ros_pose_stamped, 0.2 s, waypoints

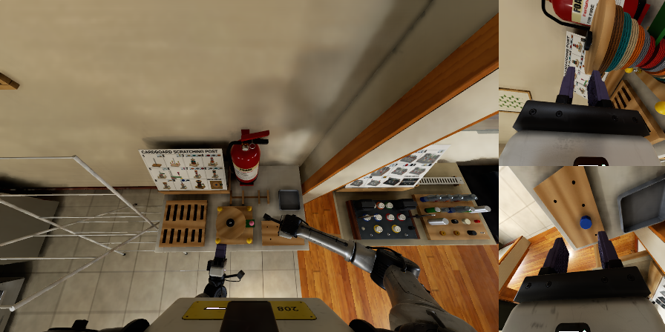R 232 -171 176, 0 0 -100, 97 -24 0, 50. L 146 124 250, 100 -9 0, 0 -1 -100, 24. Base. Head 0 69. Camera 216 0 1074, 36 0 -93, 0 -100 0
right_pose: {position: {x: 0.2320, y: -0.1708, z: 0.1759}, orientation: {x: -0.788, y: -0.616, z: 0.000, w: 0.001}}
right_gripper: {position: 0.0502}
left_pose: {position: {x: 0.1460, y: 0.1240, z: 0.2504}, orientation: {x: -0.479, y: 0.520, z: -0.524, w: 0.476}}
left_gripper: {position: 0.0244}
base: {forward: 0.0000, left: 0.0000, turn_left: 0.000}
head: {pan: 0.001, tilt: 1.201}

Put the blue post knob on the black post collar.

right_pose: {position: {x: 0.2309, y: -0.1974, z: 0.1319}, orientation: {x: -0.765, y: -0.644, z: 0.000, w: 0.001}}
left_pose: {position: {x: 0.1461, y: 0.1241, z: 0.2505}, orientation: {x: -0.479, y: 0.520, z: -0.524, w: 0.476}}
